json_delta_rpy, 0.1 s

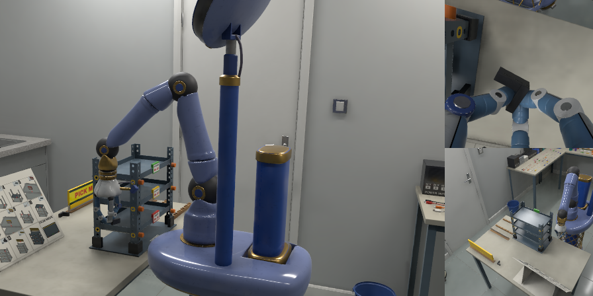R 388 64 164, 1 0 -100, 24 97 0, 2, tips 0 -14 146, 5 5 145, -5 5 145. Base. Camera -463 1384 738, 32 -93 -20, -94 -33 3

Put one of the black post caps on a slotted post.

{"arm": {"position": {"x": -0.8, "y": -0.5, "z": 20.3}, "grip": 0.25}}
